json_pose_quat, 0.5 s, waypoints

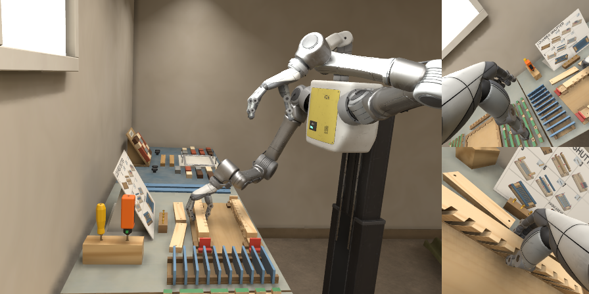R 600 -89 882, 0 2 -100, 99 -15 0, 35, tips 14 23 134, 25 75 136, 6 75 136, -11 75 131. L 498 324 1366, 0 0 -100, -98 21 0, 104, tips 9 10 133, 25 -112 135, 6 -113 135, -11 -113 131. Base. Camera 977 1387 1475, -29 -94 -18, -96 28 6
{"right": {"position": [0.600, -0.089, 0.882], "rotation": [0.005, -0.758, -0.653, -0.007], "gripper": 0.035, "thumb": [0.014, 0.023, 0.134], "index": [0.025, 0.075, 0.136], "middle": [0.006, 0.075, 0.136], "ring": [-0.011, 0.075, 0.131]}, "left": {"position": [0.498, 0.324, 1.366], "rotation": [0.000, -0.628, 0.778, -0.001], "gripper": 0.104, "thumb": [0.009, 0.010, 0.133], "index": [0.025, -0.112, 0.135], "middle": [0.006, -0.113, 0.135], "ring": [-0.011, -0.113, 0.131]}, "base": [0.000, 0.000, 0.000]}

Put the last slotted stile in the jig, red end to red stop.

{"right": {"position": [0.600, -0.088, 0.897], "rotation": [0.005, -0.757, -0.653, -0.006], "gripper": 0.043, "thumb": [0.014, 0.019, 0.134], "index": [0.025, 0.081, 0.136], "middle": [0.006, 0.081, 0.136], "ring": [-0.011, 0.080, 0.131]}, "left": {"rotation": [0.001, -0.628, 0.778, 0.000]}}
